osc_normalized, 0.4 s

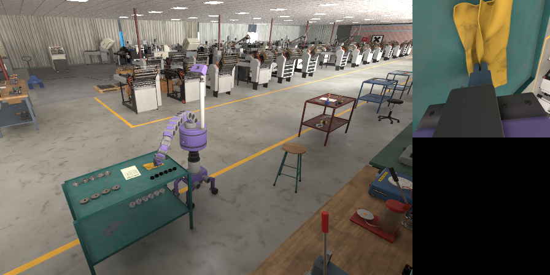R 615 129 21, -3 -62 -79, -3 -79 62, 2. Base. Camera 1516 1916 1256, -61 -67 -43, -74 67 0

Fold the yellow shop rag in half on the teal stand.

[0.003, 0.000, 0.003, 0.000, 0.000, 0.000, 0.68, 0.000, 0.000, 0.000]
